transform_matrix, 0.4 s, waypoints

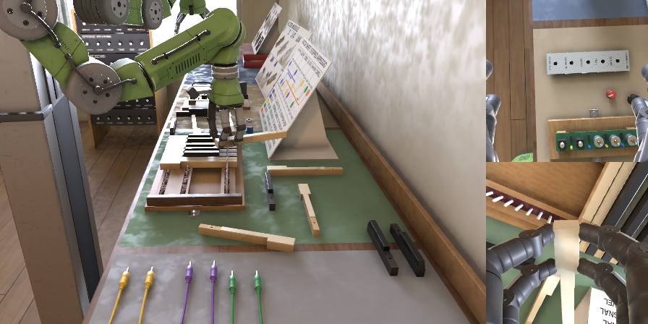R 325 -80 105, 0 -1 -100, -32 95 -1, 15, tips 19 -16 145, 18 16 146, -18 15 145, -18 -16 145. L 283 656 261, 9 52 -85, 99 -17 0, 126, tips 18 74 147, 18 -74 147, -18 -74 147, -18 74 147. Base. Camera 243 -1036 486, 12 90 -42, 99 -13 0
right matrix: -0.947 -0.322 -0.004 0.325 -0.322 0.947 -0.010 -0.080 0.007 -0.008 -1.000 0.105; gripper: 0.015; thumb: 0.019 -0.016 0.145; index: 0.018 0.016 0.146; middle: -0.018 0.015 0.145; ring: -0.018 -0.016 0.145
left matrix: 0.144 0.986 0.089 0.283 0.838 -0.170 0.518 0.656 0.526 0.000 -0.851 0.261; gripper: 0.126; thumb: 0.018 0.074 0.147; index: 0.018 -0.074 0.147; middle: -0.018 -0.074 0.147; ring: -0.018 0.074 0.147
base: 0.000 0.000 0.000

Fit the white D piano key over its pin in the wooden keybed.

right matrix: -1.000 -0.018 -0.019 0.218 -0.018 1.000 -0.001 -0.069 0.019 0.000 -1.000 0.103; gripper: 0.001; thumb: 0.018 0.013 0.129; index: 0.018 -0.026 0.119; middle: -0.018 -0.026 0.119; ring: -0.018 0.024 0.120
left matrix: 0.144 0.985 0.090 0.283 0.838 -0.170 0.518 0.655 0.526 0.001 -0.851 0.262
